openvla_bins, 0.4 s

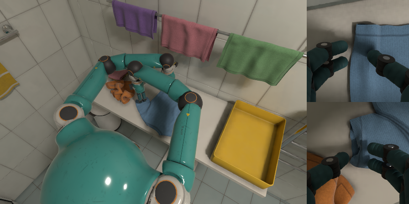R -74 -29 988, 4 53 85, 38 78 -50, 23, tips 0 -20 145, 12 20 146, -12 20 146. L 95 -113 1055, 13 37 92, 73 60 -34, 24, tips 0 21 145, 12 -21 146, -12 -20 146. Base. Camera 1667, -2 -61 -79

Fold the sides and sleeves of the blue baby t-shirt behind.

128 128 128 128 128 128 50 128 127 128 128 128 128 128 128 128 128 128 128 128 128 128 50 128 128 128 128 128 129 128 128 128 128 128 128
